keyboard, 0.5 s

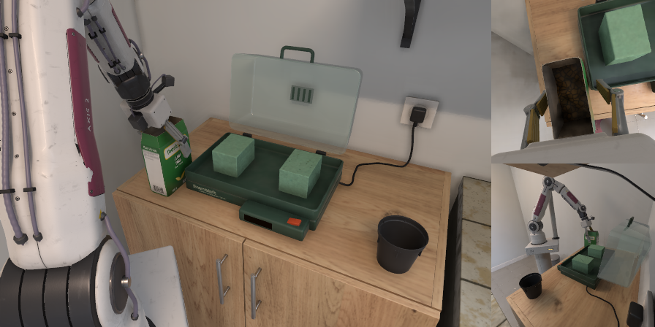R -219 492 810, 17 93 33, 89 0 -45, 103. Camera 612, -1 56 83, 100 2 0

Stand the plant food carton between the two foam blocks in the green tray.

> f1 x40
